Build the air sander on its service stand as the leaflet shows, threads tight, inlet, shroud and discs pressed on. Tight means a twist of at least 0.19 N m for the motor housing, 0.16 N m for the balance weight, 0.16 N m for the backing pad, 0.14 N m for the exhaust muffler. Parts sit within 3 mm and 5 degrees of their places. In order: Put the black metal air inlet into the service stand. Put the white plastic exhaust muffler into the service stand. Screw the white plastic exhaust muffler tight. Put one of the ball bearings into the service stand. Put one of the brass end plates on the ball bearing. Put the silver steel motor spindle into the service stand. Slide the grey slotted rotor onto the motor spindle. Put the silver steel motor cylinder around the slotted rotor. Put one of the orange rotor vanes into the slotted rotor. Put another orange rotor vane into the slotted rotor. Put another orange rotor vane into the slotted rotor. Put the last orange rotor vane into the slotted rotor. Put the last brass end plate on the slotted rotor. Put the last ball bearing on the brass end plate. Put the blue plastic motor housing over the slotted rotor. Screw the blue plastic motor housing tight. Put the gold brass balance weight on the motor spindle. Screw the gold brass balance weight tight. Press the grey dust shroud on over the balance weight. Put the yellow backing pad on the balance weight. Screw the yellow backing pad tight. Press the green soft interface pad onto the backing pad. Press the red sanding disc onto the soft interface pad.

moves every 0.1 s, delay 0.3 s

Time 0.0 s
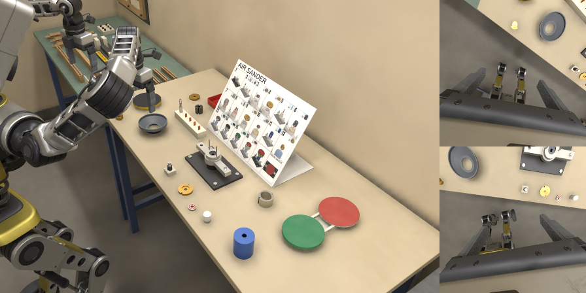C537 R439660514500600500581500441110e441607442 L383655568500600500581500441110e313613581

hold
R500497500 L500497500
R500490500e500491500 L500490500e500491500
R500482500e500482500 L500482500e500482500
R500477500e500477500 L500477500e500477500
R500476500e499477500 L500476500e500478500
R500479500e500479500 L500479500e500479500
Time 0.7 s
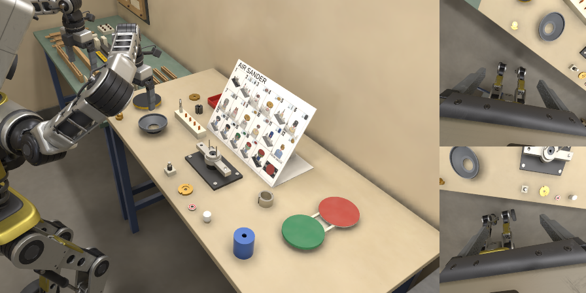C537 R439656514500600500581500441110e441606442 L383652568500600500581500441110e313612581

R500486500e501483500 L500486500e500482501
hold
hold
hold
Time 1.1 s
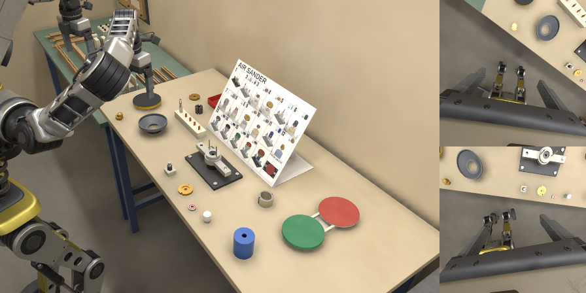C537 R439647514500600500581500441110e441596442 L383643568500600500581500441110e313602581

hold
hold
hold
L501500499499499499500
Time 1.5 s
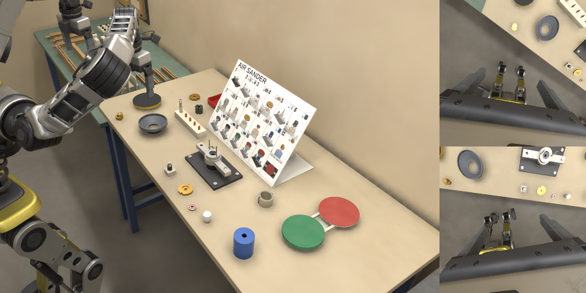C537 R439646514500600500581500441110e442594442 L383642568500600500581500441110e313600581

L503501496497498498500
L505501491495497497500
L507501487493495496500
L509500483490493494500e497501502
L511499479486491493500e495502503
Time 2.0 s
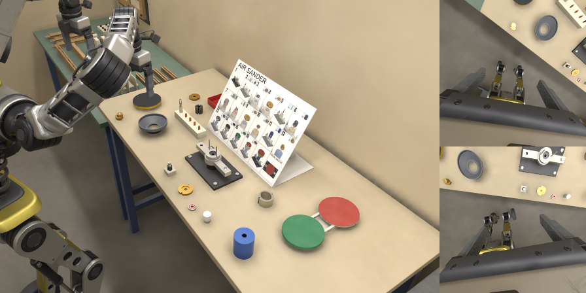C537 R439646514500600500581500441110e441594442 L383642567502600498582498442110e313600581

L513497475483488493500e496504504
L515495472481486493500e496506505
L516491469478484493500e494506505
L517485467474482493500e493507506
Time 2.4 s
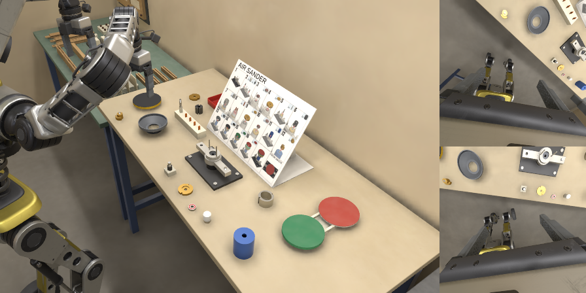C537 R439646514500600500581500441110e441594442 L388642559512597481587480455110e311602583

L518479467470480495500e493508507
L519473469467478497500e493509507
L520467472463476499500e492510507
L519461477460475501500e490510507
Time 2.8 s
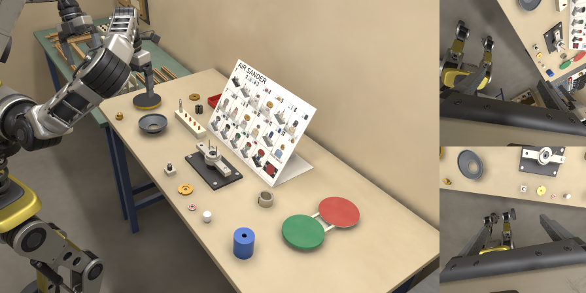C537 R439646514500600500581500441110e441594442 L394638547527587458591463483110e309603584

L519456485456475504500e490511507
L519452494453475506500
L519451504450475509500
L517453515448475512500
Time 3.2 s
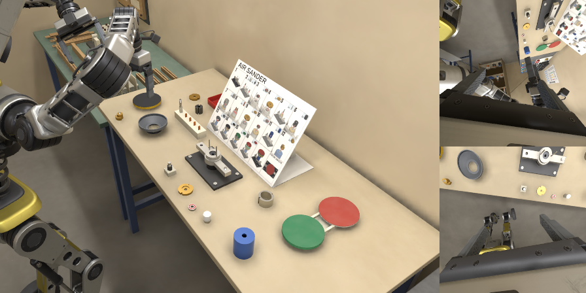C537 R439646514500600500581500441110e442594442 L402625535548556433588467535110e306607587

L516457527445476514500
L515463538443477514500
L513474547442478515500
L510485554441479516500
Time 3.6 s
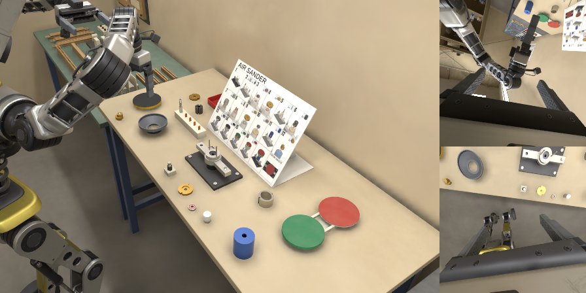C537 R439646514500600500581500441110e441594442 L411602538574507433563529572110e301613590

L507498559441479517500
L502512560441479517500
L497526558441479517500
L492537554442479517500
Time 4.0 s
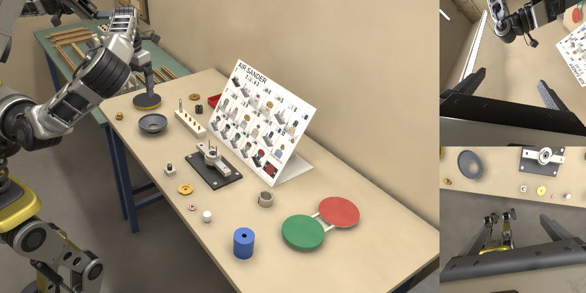C537 R439646514500600500581500441110e441594442 L416592555591483462533585541110e297617592

L486547547445479517500
L479556538447478518500
L473562529450477518500
L467563520453476519500e490510501
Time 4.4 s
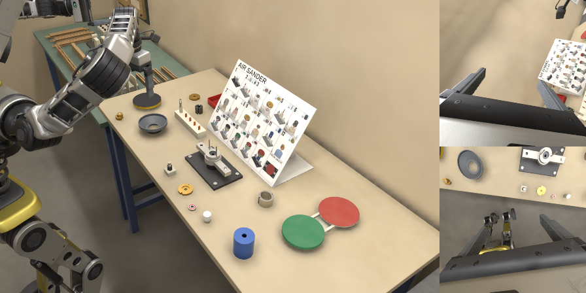C537 R439646514500600500581500441110e441594442 L415602580600494506508592462110e292622593

L462563511457476520500e491510501
L458560502461476520500e491510501
L454555495465476520500e491508500
L452550489468478521500e491506499
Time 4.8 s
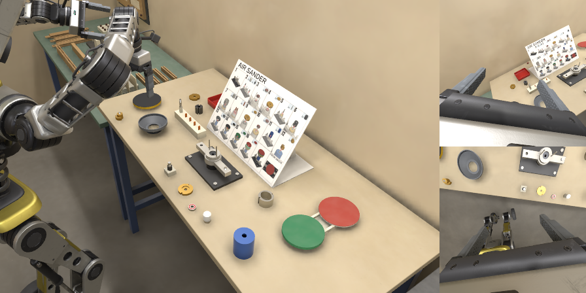C537 R439646514500600500581500441110e441594442 L403628593590534529512543411110e286626594

L451543486472479521500e491506499
L451536484477480521500e494505499
L452529482480482521500e495504499
L454523482483484520500e493503499
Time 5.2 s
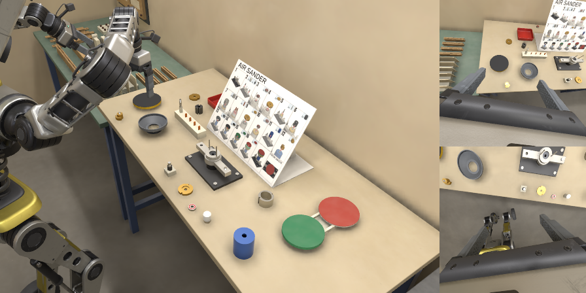C537 R439646514500600500581500441110e442594442 L384652592563573526539500408110e281630594

L457518484487486518500e494505499
L462513485490488517500e496505500
L467509487491490515500
L472505489493492513500
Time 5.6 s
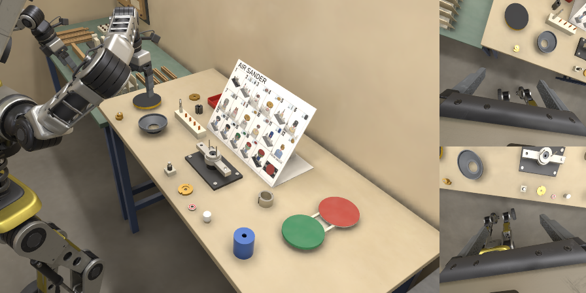C537 R439646514500600500581500441110e441594442 L363665584532594513565489425110e278633593

L477504492495494510500
L483502494497496508500
L488501496498497506500
L494501498e501502500
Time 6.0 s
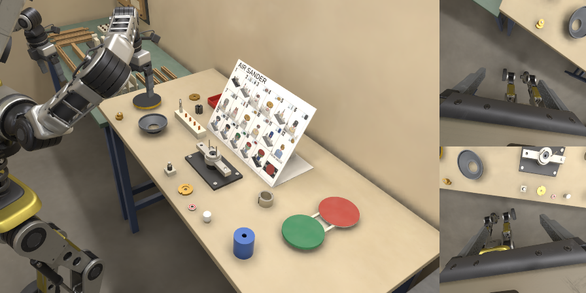C537 R439646514500600500581500441110e441594442 L348670578509600504578495437110e275634593

L498501499499499501500e501505501
Le500503501
hold
hold
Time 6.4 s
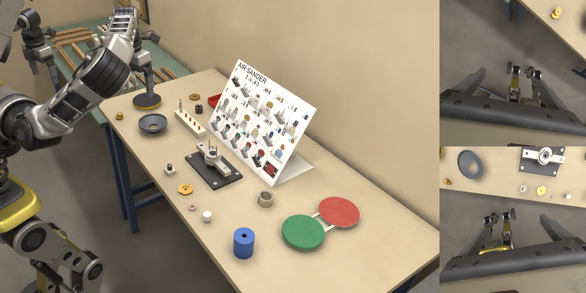C537 R439646514500600500581500441110e441594442 L342670576500600500581500441110e275634593

hold
R499500500500501500500
R498499501501503502500
R497499501503505503500
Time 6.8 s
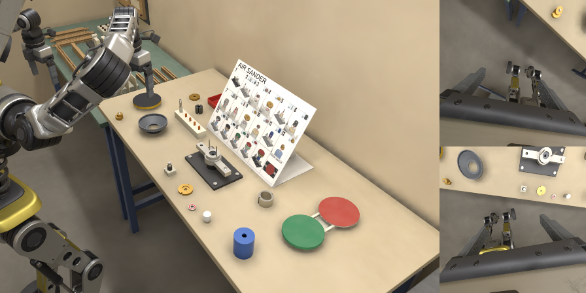C537 R439646514500600500581500441110e442594442 L342671576500600500581500441110e275635593

R496499502504508505500
R493498503505510507500e498502492
R492497505507513508500e497501490
R491496506508516510500e498503488
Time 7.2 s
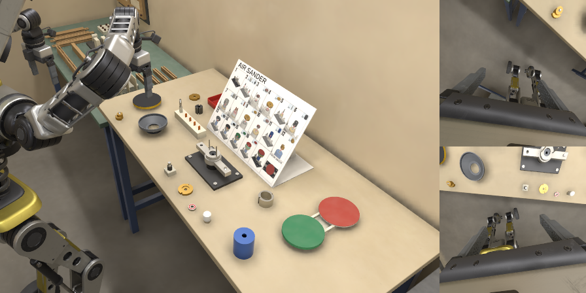C537 R437646515496600504576506435110e442595441 L342671576500600500581500441110e275635593

R489494507508518513500e500504488
R488492508508521516500e500506486
R488489510509523518500e499507485
R488485511509525520500e499508483
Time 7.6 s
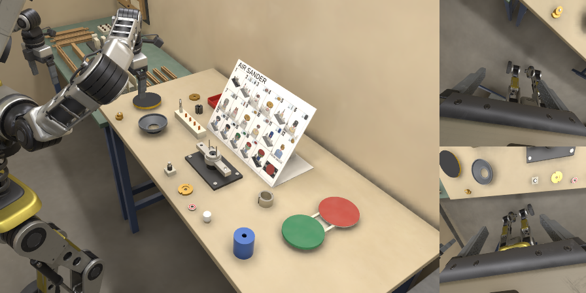C537 R434645517485598515561521423110e441595437 L342671576500600500581500441110e275635593

R488481512509527524500e499509483
R490478514509529528500e499511482
R492474514508529531500e500513482
R494468514507529535500e500514482
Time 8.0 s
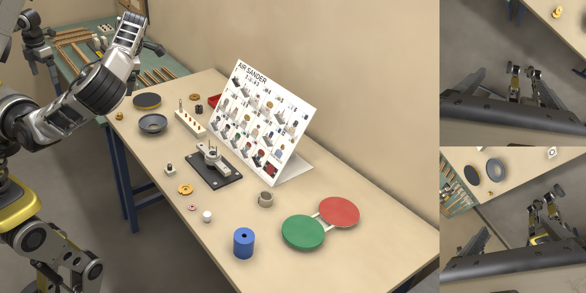C537 R429639521468588536521543412110e441598431 L342670576500600500581500441110e275635593

R498464513507530539500e500516482
R503461512506529543500e501518482
R508458510505527547500e502519484
R514457508503525552500e502521485
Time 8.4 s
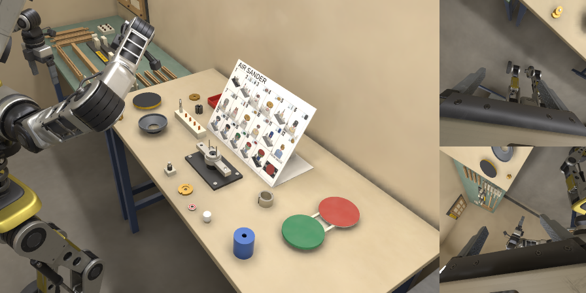C537 R426625528452557566452545425110e440605421 L342671576500600500581500441110e275635593

R519458505502522556500e503522487
R526459503502519559500
R531463500502516562500
R536469498501512565500
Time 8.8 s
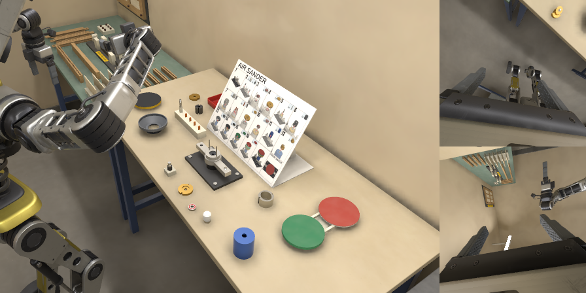C537 R431606531453515587412492454110e441613415 L342671576500600500581500441110e275635593

R539477498501508567500
R541485498501504569500e507527498
R540495499501501570500e508527501
R538505502500498570500e509526504
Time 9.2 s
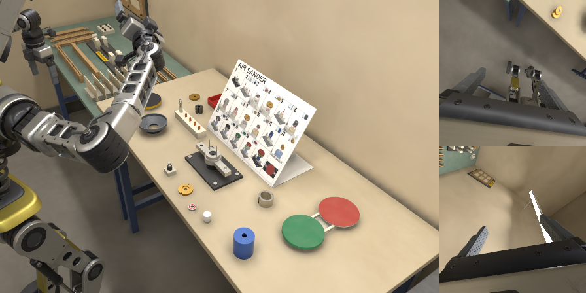C537 R444594531472482594441426468110e442621412 L342671576500600500581500441110e275635593

R533514506500495570500
R527523510500493571500
R520534514497492571500
R514545519494494570500
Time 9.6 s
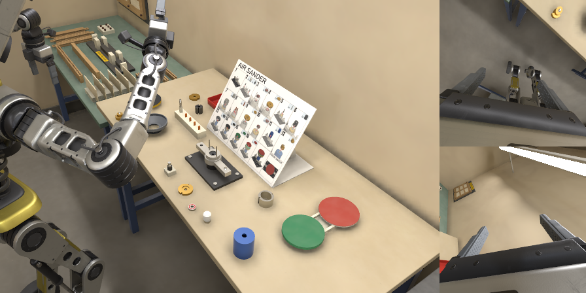C537 R462594532505467594546417469110e446634412 L342670576500600500581500441110e275635593

R507556522489497567500e513520518
R499561521484499558500e512516520 Le500499499
R493562516479501545500e510509518 Le500500499
R492558508476503530500e509506517
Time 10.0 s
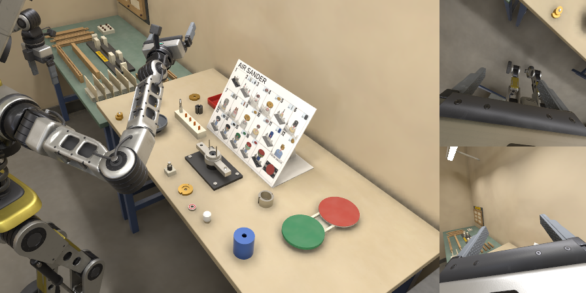C537 R469609538520486597597487478110e450641416 L342671576500600500581500441110e275635593

R493555501474503520500e508504516
R491553495473502515500e507501515
R489548490473501513500e507498515 L500500500
R487543486473501511500e506498515
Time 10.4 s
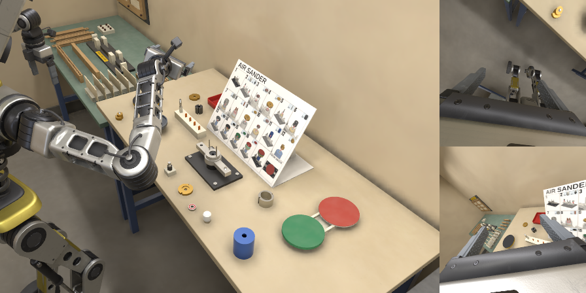C537 R466638544518534592587538469110e455646426 L342670576500600500581500441110e275635593

R485537483474500509500e506499514
R484533480475499508500e506496514
R485528477476499506500e504497513
R486522476477498505500e505495513
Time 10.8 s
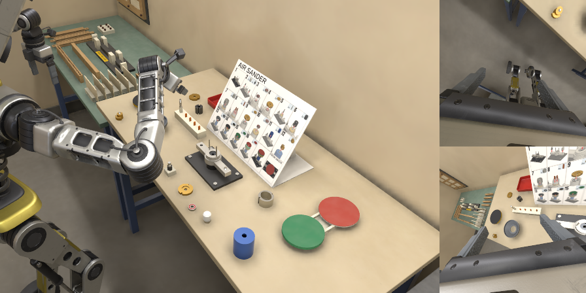C537 R461655539512566574580538454110e457646430 L342670576500600500581500441110e275635593

R488518475478498504500e504494512
R490514475479498503500e504495512
R491510476480498502500e503494511 Le500500500
R492507478482499501500e502494510
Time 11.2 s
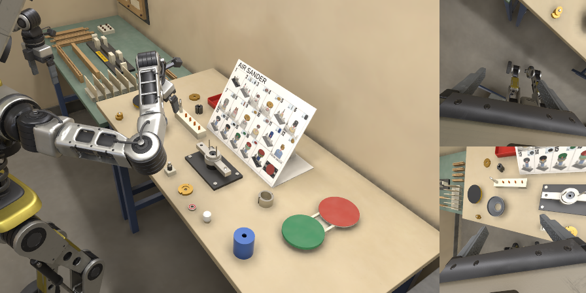C537 R455666529503588547579527444110e459644436 L342670576500600500581500441110e275635593

R494504480485499501500e502496508
R495502481486499501500e501495507
R496501483488498500500
R497500486490499500500
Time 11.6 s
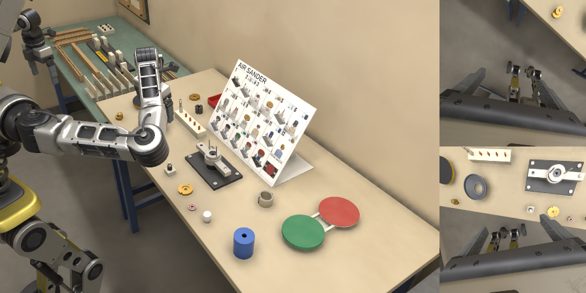C537 R451670519501598521579512440110e460641440 L342671576500600500581500441110e275635593

R498500489492499500500
R499500492494499500500
R499499495
R500499498498500500500
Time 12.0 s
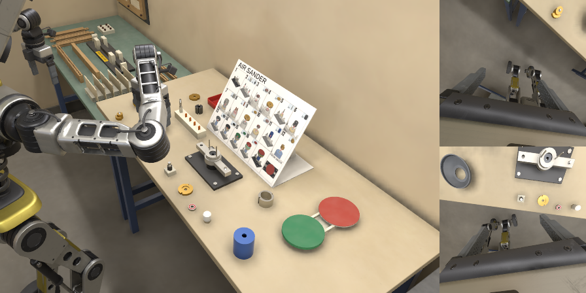C537 R449671512500600505580503441110e460640442 L342670576500600500581500441110e275635593

hold
hold
hold
B499500499
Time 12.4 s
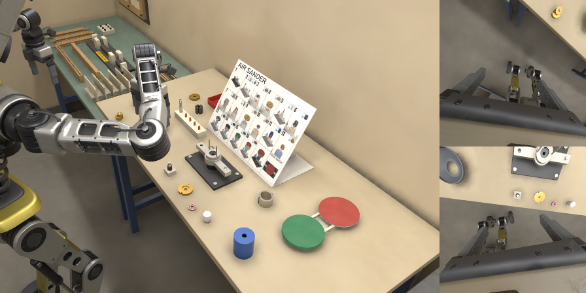C537 R449670511500600500581500441110e460640443 L342670576500600500581500441110e275635593

B490500494
B475500485
B460501475
R498499496 B451501469
L500499499 B450501469
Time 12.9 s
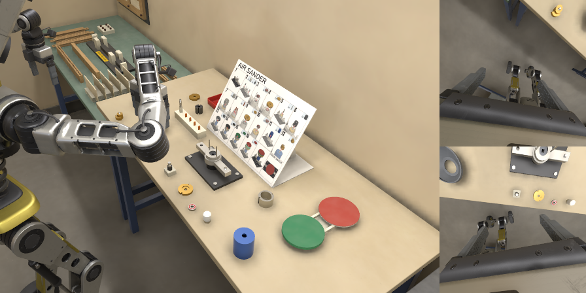C537 R448671505500600499580500439110e457640438 L342671573500600499580500440110e274635590

B458501474
B472501482
L500501502 B489501491
R501501503 B500500492
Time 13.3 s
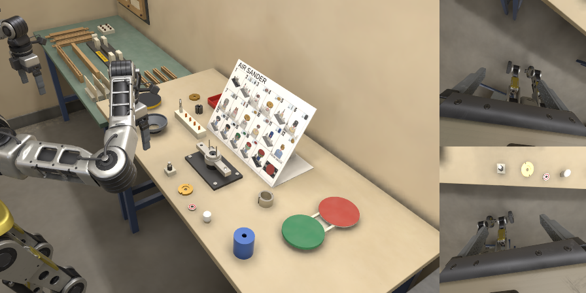C537 R436670478500600500574500433110e440640411 L337670555500600500574500433110e272635579

B503500484
R501500500 B501500471
L500500499 B500500459
R500500498 B500500448
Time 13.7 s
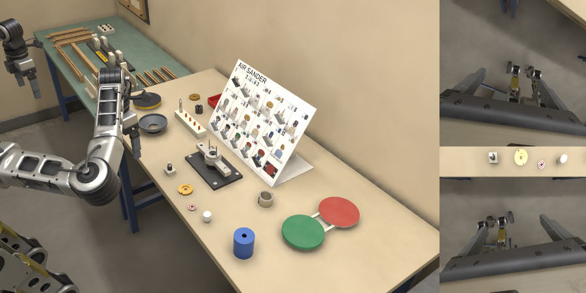C537 R435671473500600500571500430110e436640405 L339671553500600500572500430110e274635579

L501500500 B500500440
B500500433
B500500428
L501500500500501500500 B500500424
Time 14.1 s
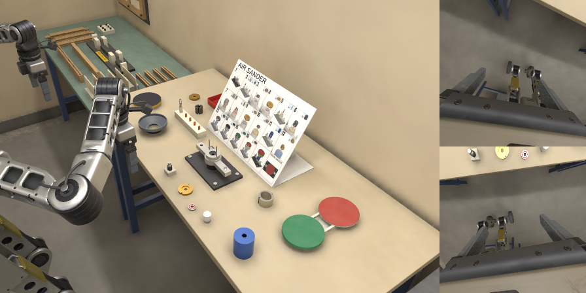C537 R436671455500600500560500420110e427640387 L353671549500600500561500420110e293635584

R500500500 B500500422
B500500422
B500500424
B500500429
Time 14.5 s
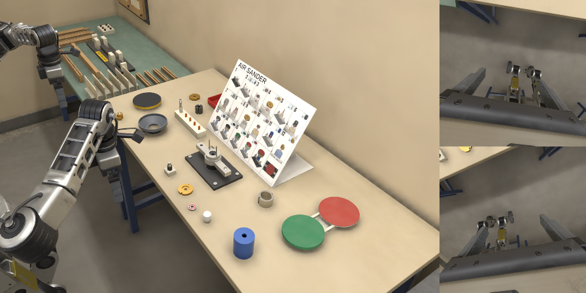C537 R433671432500600500544500410110e414640370 L370670540500600500543500410110e314635587

B500500435
B500500442
B500500450
B500500461
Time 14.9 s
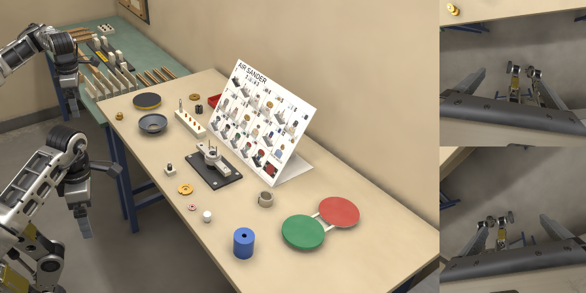C537 R424671407500600500523500403110e391640351 L387670526500600500522500402110e343635584

L499500501 B500500472
R501500501 B500500484
R501500502 L499500501500499500500 B502500495
B509500502
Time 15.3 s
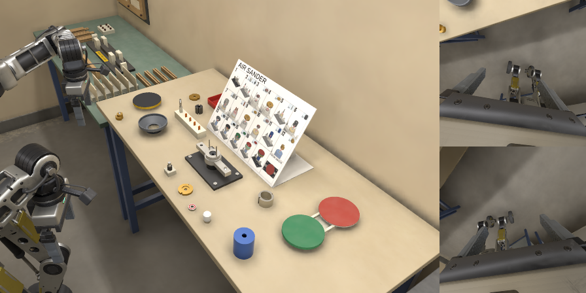C537 R416671392500600500508500400110e372640340 L396670515500600500507500400110e364635578

B520500506
B532500509
B542500512
B551501514
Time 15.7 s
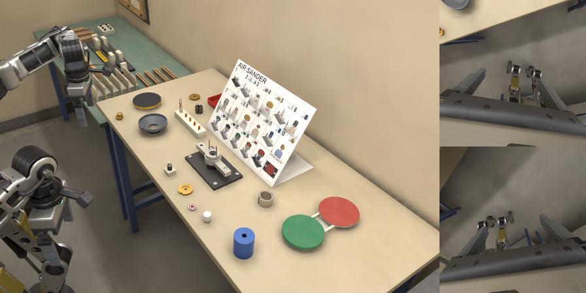C537 R417670392500600500508500400110e373640340 L398670515500600500508500400110e366635578

B558501516
R501500500 B563501517
B565501518
B566501519
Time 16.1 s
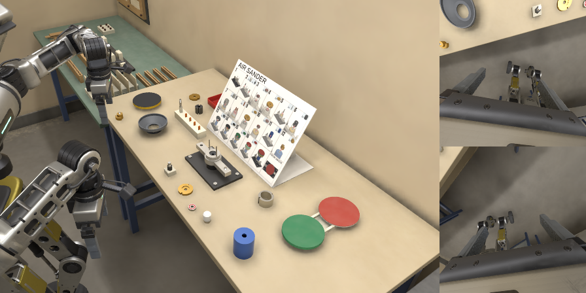C537 R439670397500600500511500401110e394640343 L415670520500600500512500401110e379635581

B564501519
B561501517
B555501515
B548501514
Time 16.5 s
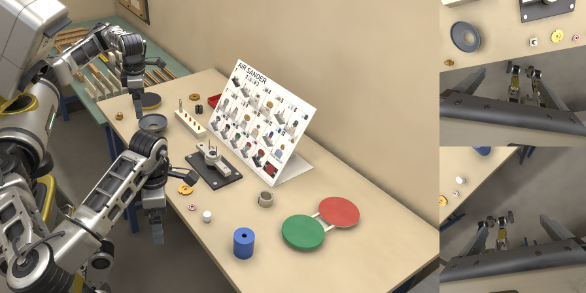C537 R471670407500600500517500401110e428640350 L440670528500600500517500401110e400635587

B538500511
B528500508
B517500505
hold
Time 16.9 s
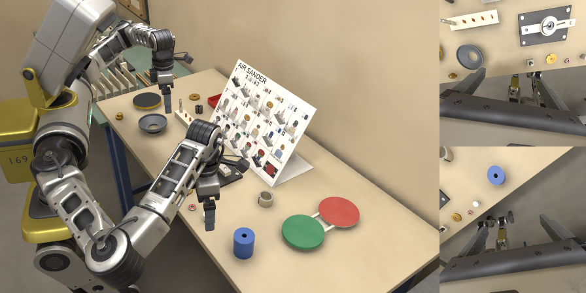C537 R498671417499600500522500402110e462640359 L461671537499600500522500402110e421635594

hold
hold
hold
hold
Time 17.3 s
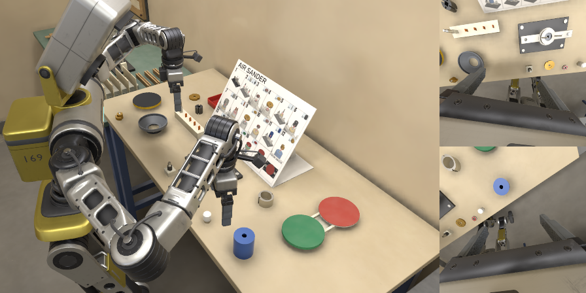C537 R503671419500600500522500403110e467640361 L465671538499600500523500403110e425635595

hold
hold
L499507495500498500460
L498516490500496500460
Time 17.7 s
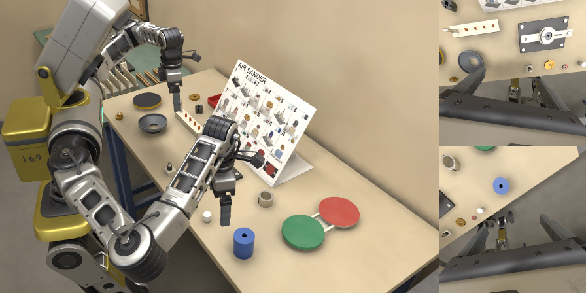C537 R502671419500600500522500403110e467640361 L464671538500600500523500403110e424635595

L497526483500494500460
L496533478500492500470
L495538474500490500500
L495540473500489500500
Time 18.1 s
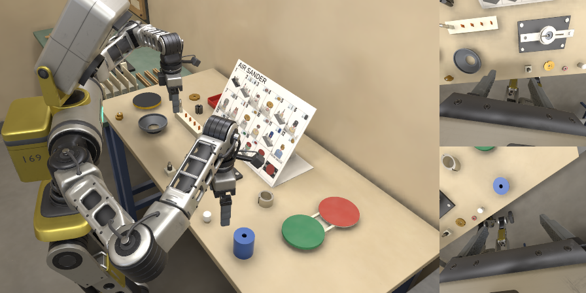C537 R502670419500600500522500403110e467640361 L464677534500600500528500404055e427637594

L495541472500489500500
L495541473500490499500
L495538475500491499500
L495532478499492500500e516517486
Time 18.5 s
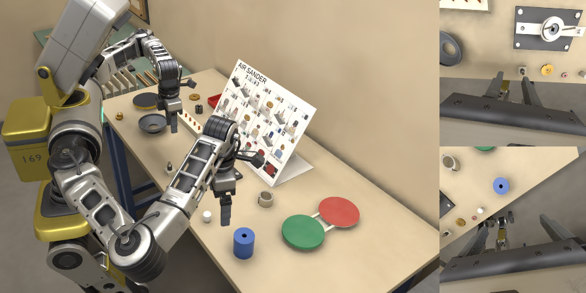C537 R502670419500600500522500403110e467640361 L461694522499600500543501410040e436644589

L497523484499494500500e512511488
L498515490500496500500
L499508495
hold
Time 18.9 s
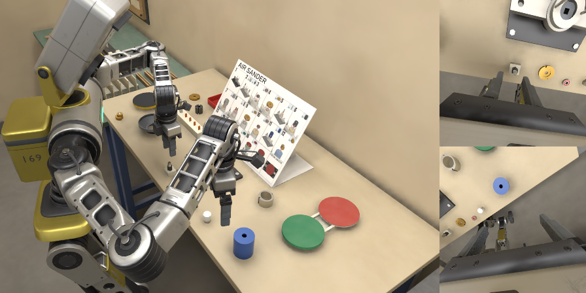C537 R502670419500600500522500403110e467640361 L460707514500600500552500415040e442650584

hold
hold
hold
hold
hold
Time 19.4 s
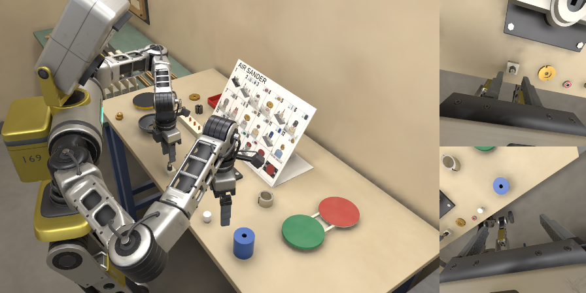C537 R502670419500600500522500403110e467640361 L459710512500600500554500416040e444652582

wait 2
L500508500500499499500
L499517501
L499523501
L500524500
L500521500
L500516500
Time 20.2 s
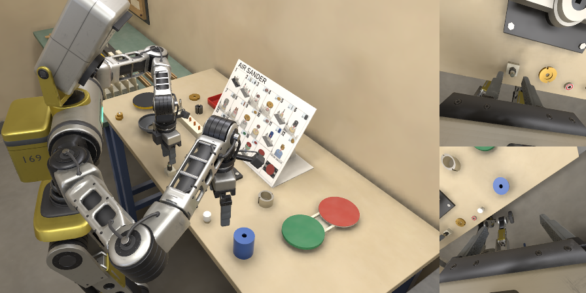C537 R502670419500600500522500403110e467640361 L459713512500600500555500417040e444654582

L500509500
hold
hold
hold
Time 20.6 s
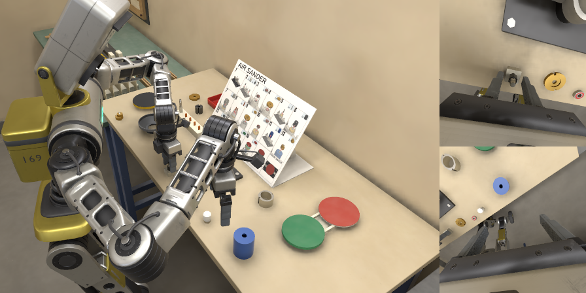C537 R502670419500600500522500403110e467640361 L459722512500600500555500417040e443659582

L500500500500500500460
hold
hold
hold
hold
